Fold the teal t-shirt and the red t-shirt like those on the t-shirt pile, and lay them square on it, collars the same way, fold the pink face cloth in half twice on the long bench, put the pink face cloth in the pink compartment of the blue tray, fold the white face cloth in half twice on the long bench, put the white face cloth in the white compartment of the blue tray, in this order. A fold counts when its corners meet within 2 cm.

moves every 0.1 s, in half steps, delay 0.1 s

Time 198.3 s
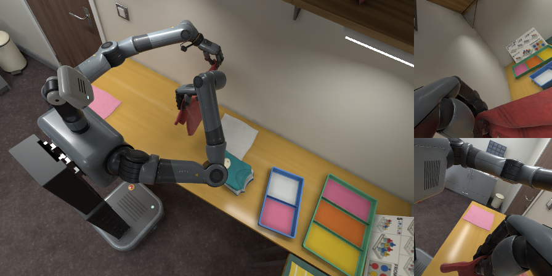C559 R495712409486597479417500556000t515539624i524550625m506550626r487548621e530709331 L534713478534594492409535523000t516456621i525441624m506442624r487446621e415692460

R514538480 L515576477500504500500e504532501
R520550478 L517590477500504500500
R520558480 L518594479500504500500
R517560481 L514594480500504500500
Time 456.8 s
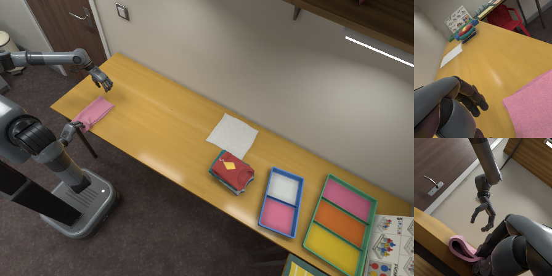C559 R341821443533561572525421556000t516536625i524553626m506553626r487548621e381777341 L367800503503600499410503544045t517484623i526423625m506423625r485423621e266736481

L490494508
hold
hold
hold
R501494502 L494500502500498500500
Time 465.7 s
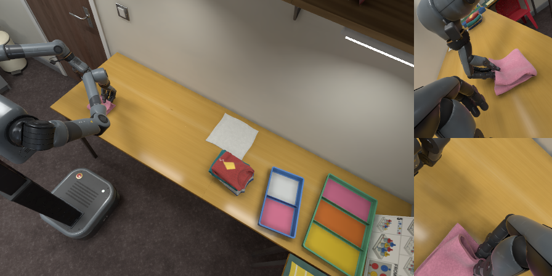C559 R371815491474584452540555574001t516536625i524553625m506553625r487551621e394756407 L336800519501600501405501532045t517484623i526423625m506423625r485423621e244731479

R505492509t501499499i501506499m500506499r499507500
R506492511t501500499i500503499m500503500r500503500
R507492512502500499500t502494498i501509498m500509499r499508500
R507492514504500499500t501497499i500503499m500502500r500503500
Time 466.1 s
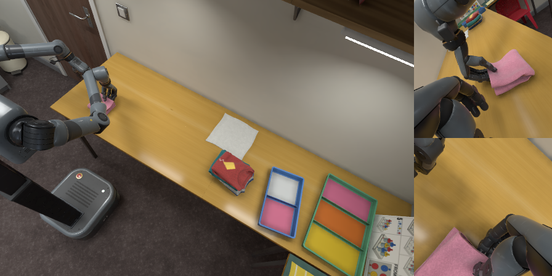C559 R372814493474584452540555574007t517535623i525559624m506559625r486558621e393754409 L336800519501600501405501532045t517484623i526423625m506423625r485423621e244731479

R509488518505500496500t500493500i501506500m500506500r499507500
R512486521507500495500t499494501i500504501
R514486520509500495500t499492501i501506501m500507500r499508500
R517486517511500494500t500496501i500503501m500503501r500504500
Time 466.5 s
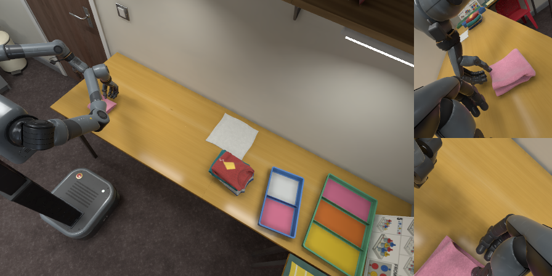C559 R374812497477586455541550576021t517528623i525566624m506566624r486566621e393752411 L336800519501600501405501532045t517484623i526423625m506423625r485423621e244731479

R513484512511500494500t500497500i500503500m500503500r500504500
R511484507512498493500
R509484501513496495500i500501500r500501500
R509484497511494496500
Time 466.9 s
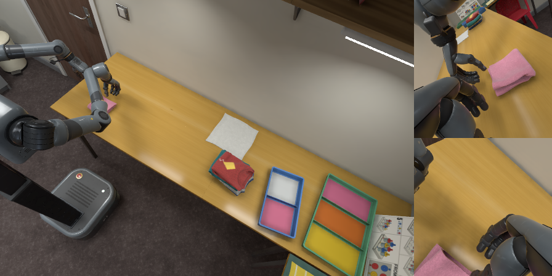C559 R377808500481591463542542580029t517524623i526570624m506569624r485570621e395752410 L336800519501600501405501532045t517484623i526423625m506423625r485423621e244731479

R512482493511490494500
R520482491511484494500
R524482485511480496500
R527482481513476495500
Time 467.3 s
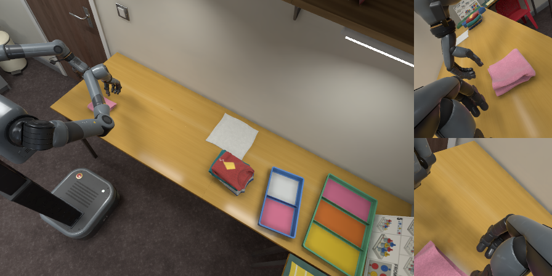C559 R381805499488594469536533587029t517524623i526570625m506570624r485570621e400754405 L336800519501600501405501532045t517484623i526423625m506423625r485423621e244731479

R531486480513472495500
R531488480514470497500t500499500m500501500
R532494478514470497500
R532498476514470497500t500498500i500501500m500502500r500501500
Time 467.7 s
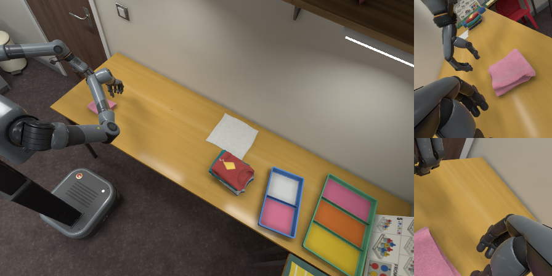C559 R388802495497597478518522596030t517524623i526570625m506570624r485570621e408754396 L336800519501600501405501532045t517484623i526423625m506423625r485423621e244731479

R529500470513470500500m500501500e536494448
R526500467513468502500t500497500i500503500m500502500r500503500e537492444
R526500465513468502500t500498500i500502500r500502500
R527498464513468502500t500497500i500503500m500502500r500503500
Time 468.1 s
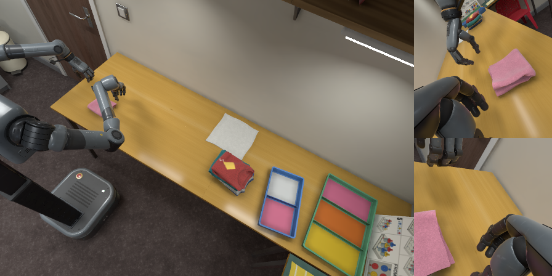C559 R394802489501599488495512599034t516522623i526572625m506572624r485572621e415754385 L336800519501600501405501532045t517484623i526423625m506423625r485423621e244731479

R527498464513468502500m500502500
R526500465512468504500t500498500i500502500m500502500r500502500
R519502472510474503500
R514502480507484502500
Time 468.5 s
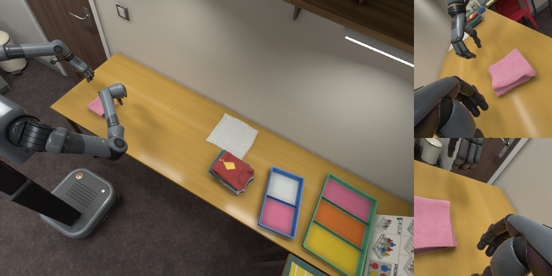C559 R400802482502600498472502596039t516519623i526574625m506574624r485575621e421751373 L336800519501600501405501532045t517484623i526423625m506423625r485423621e244731479

R507500491503492503500
R503500497
hold
hold
